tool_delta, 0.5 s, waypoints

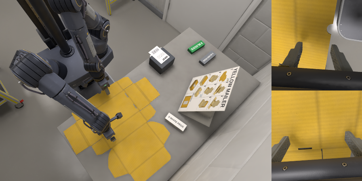R -153 930 157, 0 100 0, 60 0 -80, 110. L -183 928 399, 12 98 -16, -58 20 79, 56. Base. Camera 964, 0 92 39, 100 0 0

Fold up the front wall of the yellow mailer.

R500499526 L501505522 B500500500
